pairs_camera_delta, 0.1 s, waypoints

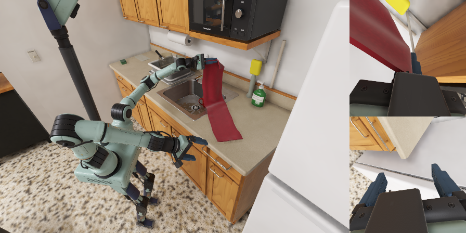R 109 155 804, 84 25 49, 47 -77 -43, 94. L 265 -370 1155, 99 -11 -2, -11 -98 -17, 8. Camera 1706, -10 -77 -63

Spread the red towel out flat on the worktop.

R: position x=+0 y=+0 z=+0 | L: position x=+5 y=+58 z=-31 rotation rx=-0.3 ry=+2.4 rz=+1.4 grip=-7
